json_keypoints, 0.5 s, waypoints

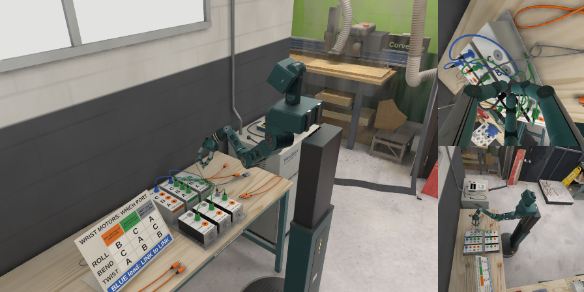R 607 -70 200, 6 50 -86, -87 -40 -30, 11, tips 0 -16 152, 8 5 149, -14 8 152. Base. Camera -559 1183 1252, 56 -67 -48, -78 -63 -2
{"arm": {"points": [599.3, -130.7, 303.9, 619.9, -64.2, 205.0, 593.4, -76.5, 195.9], "thumb": [0.0, -15.6, 152.1], "index": [8.2, 4.8, 148.7], "middle": [-13.6, 7.8, 151.6]}, "base": [0.0, 0.0, 0.000]}

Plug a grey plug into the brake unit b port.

{"arm": {"points": [616.1, -93.5, 293.0, 627.1, -11.5, 205.5, 609.2, -18.0, 199.4], "thumb": [0.0, -10.6, 150.1], "index": [7.8, 5.2, 148.8], "middle": [-7.2, 4.2, 148.8]}, "base": [-0.1, 0.0, 0.000]}
